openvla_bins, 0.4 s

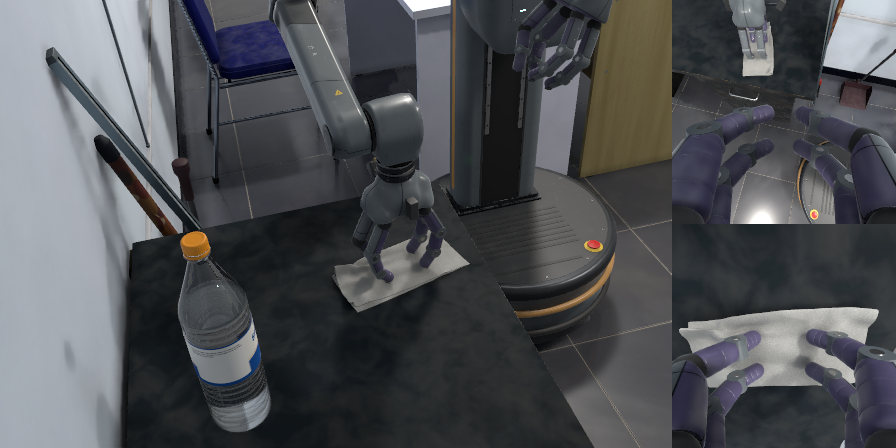R 109 59 1198, 9 78 62, 90 -33 28, 50, tips 22 -35 176, 22 34 176, -22 35 176, -22 -35 176. L 346 -264 1217, -45 82 35, -40 -54 75, 23, tips 22 21 176, 22 -21 176, -22 -21 176, -22 21 176. Camera 817, -10 -78 -62

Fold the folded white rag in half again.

128 131 130 128 128 128 81 128 130 128 128 127 128 128 125 128 128 130 128 128 128 128 128 128 128 38 128 128 128 128 128 128 128 128 128 128 128 128
